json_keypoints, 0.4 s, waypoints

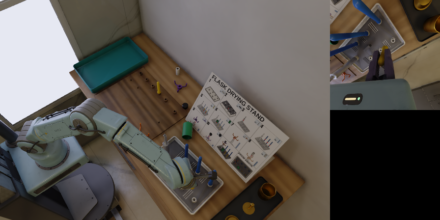R 465 -556 187, 34 -13 -93, -38 -92 -1, 11. Base. Camera 246 -743 1145, 29 45 -84, 80 -60 -5
{"arm": {"points": [424.5, -540.4, 298.9, 471.4, -541.7, 187.3, 459.5, -570.7, 187.0]}, "base": [0.0, 0.0, 0.000]}

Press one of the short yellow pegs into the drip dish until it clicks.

{"arm": {"points": [413.8, -563.6, 243.0, 458.3, -571.5, 131.4, 450.0, -589.7, 131.2]}, "base": [0.0, -0.1, 0.000]}
